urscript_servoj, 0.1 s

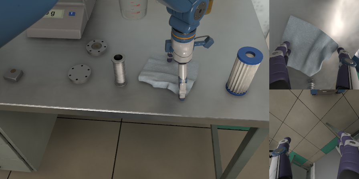R joints 117 0 66 0 -50 -90, 659 -225 92, 0 0 -100, 0 100 0, 126, tips 0 -75 146, 12 74 147, -12 74 147. L joints 107 8 61 -4 -45 50, 654 297 15, 0 1 -100, -58 -82 -1, 126, tips 0 75 146, 12 -74 146, -12 -74 146. Torso joints 783. Camera 252 -32 565, 38 52 -77, 78 -63 -4
servoj([2.0422, -0.0001, 1.1497, 0.0002, -0.8773, -1.5707]) # right
rq_move(0) # right
set_thumb([0.000, -0.075, 0.146]) # right
set_index([0.012, 0.074, 0.147]) # right
set_middle([-0.012, 0.074, 0.147]) # right
servoj([1.8724, 0.1417, 1.0681, -0.0651, -0.7788, 0.8662]) # left
rq_move(0) # left
set_thumb([0.000, 0.075, 0.146]) # left
set_index([0.012, -0.074, 0.146]) # left
set_middle([-0.012, -0.074, 0.146]) # left
set_torso([0.783])

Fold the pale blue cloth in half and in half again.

servoj([2.0407, -0.0002, 1.1476, 0.0002, -0.8780, -1.5707]) # right
servoj([1.8995, 0.1448, 1.0881, -0.0699, -0.7866, 0.8493]) # left
set_thumb([0.000, 0.069, 0.146]) # left
set_index([0.012, -0.068, 0.147]) # left
set_middle([-0.012, -0.068, 0.146]) # left
